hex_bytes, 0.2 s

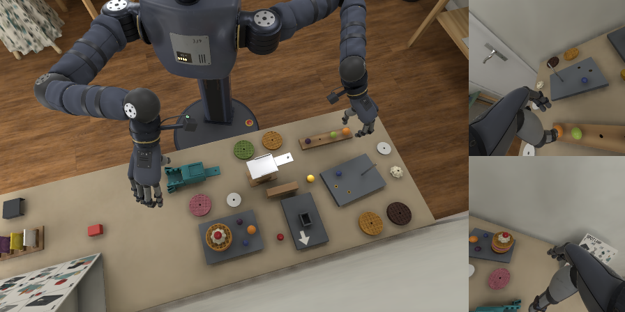R -198 672 206, 0 100 0, -13 0 -99, 96, tips 15 -12 123, 21 106 124, 4 106 125, -13 107 122, -28 104 102. L 393 829 445, 0 100 0, -69 0 73, 43, tips 15 -18 125, 24 -76 126, 6 -76 126, -10 -40 66, -21 -39 60. Camera 932, -2 92 38, 100 2 0

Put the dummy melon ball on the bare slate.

80080080080080080000080080080080080080080080080080080080080080080073386F8C67FF8047428868008008008007F1800800800800800800800800800800
